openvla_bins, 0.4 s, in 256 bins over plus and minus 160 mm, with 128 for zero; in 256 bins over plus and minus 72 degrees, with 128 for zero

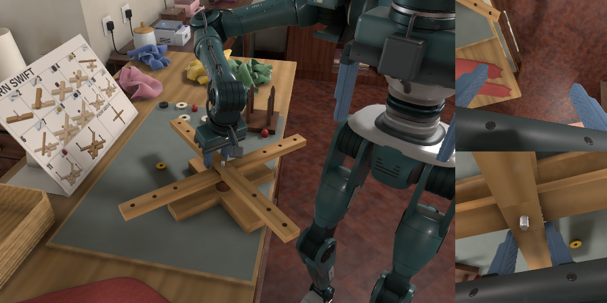R -29 20 899, -15 62 77, -84 33 -43, 35. L 185 -27 421, 0 80 59, 74 40 -54, 110. Base. Camera 645, 0 -80 -59

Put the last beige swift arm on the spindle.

128 133 132 128 128 128 0 128 128 128 128 128 128 255 128 128 128
